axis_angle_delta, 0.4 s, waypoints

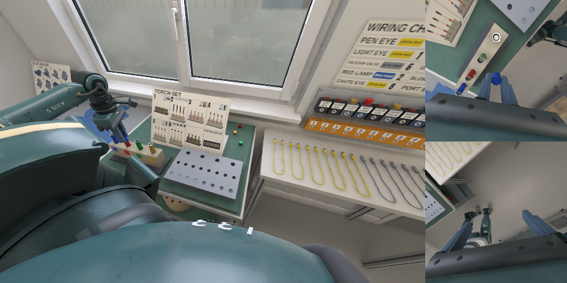R 380 -336 499, 0 0 -100, 0 -100 0, 110. L 204 578 218, -1 -1 -100, -73 -69 2, 20. Base. Head 38 44. Camera 94 50 591, 57 44 -70, 61 -79 0

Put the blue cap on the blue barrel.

right position: 0.0 0.0 0.0
left position: -0.2 10.2 -0.6; rotation: 0.03 0.01 1.00 33.2; gripper: 1.4
base: 0.0 0.0 0.0
head: -0.1 0.0
